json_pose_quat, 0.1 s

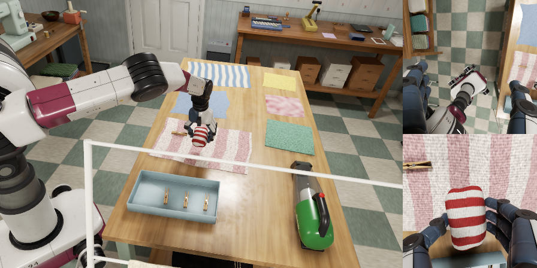R 688 -203 96, 13 3 -99, 71 -71 7, 53, tips 0 -39 144, 23 32 146, 0 32 146, -23 31 146. L 497 207 600, -4 27 -96, 68 -70 -23, 126, tips 0 76 145, 23 -74 147, 0 -74 147, -23 -74 147. Camera 109 -888 813, 51 60 -62, 79 -60 7
{"right": {"position": [0.688, -0.203, 0.096], "rotation": [0.012, 0.921, 0.384, 0.063], "gripper": 0.053, "thumb": [0.000, -0.039, 0.144], "index": [0.023, 0.032, 0.146], "middle": [0.000, 0.032, 0.146], "ring": [-0.023, 0.031, 0.146]}, "left": {"position": [0.497, 0.207, 0.600], "rotation": [0.135, -0.921, -0.364, -0.031], "gripper": 0.126, "thumb": [0.000, 0.076, 0.145], "index": [0.023, -0.074, 0.147], "middle": [0.000, -0.074, 0.147], "ring": [-0.023, -0.074, 0.147]}}

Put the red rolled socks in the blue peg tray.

{"right": {"position": [0.641, -0.220, 0.105], "rotation": [0.011, 0.922, 0.384, 0.053], "gripper": 0.037, "thumb": [0.000, -0.027, 0.143], "index": [0.023, 0.024, 0.145], "middle": [0.000, 0.023, 0.145], "ring": [-0.023, 0.024, 0.145]}, "left": {"position": [0.497, 0.207, 0.599]}}
